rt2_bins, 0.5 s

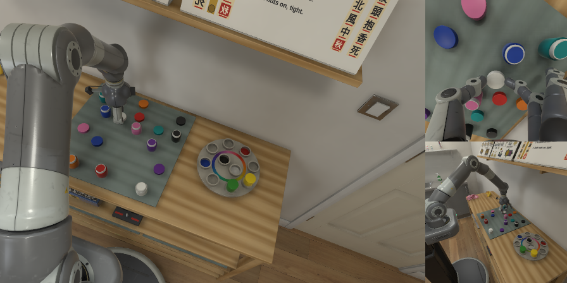R 656 196 50, 0 0 -100, 91 42 0, 36, tips 0 -32 176, 30 107 171, 0 28 178, -30 108 169. Base. Camera 85 -201 926, 57 1 -82, 29 -94 19

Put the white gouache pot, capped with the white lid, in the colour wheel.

0 111 115 158 128 127 134 219 128 128 128 128 123 131 128 128 128 128 120 131 128 128 128
